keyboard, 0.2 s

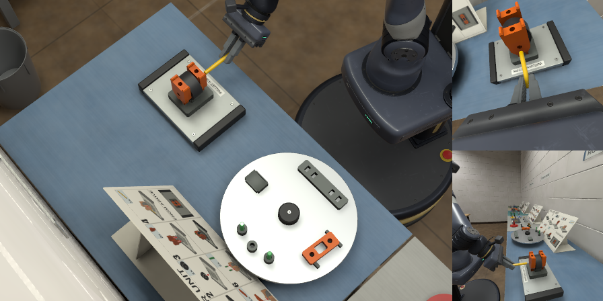R -35 1443 882, -53 71 -46, -66 0 75, 9. Base. Camera 1482, -2 92 40, 100 2 0

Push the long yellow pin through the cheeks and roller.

> a3 s4 x9
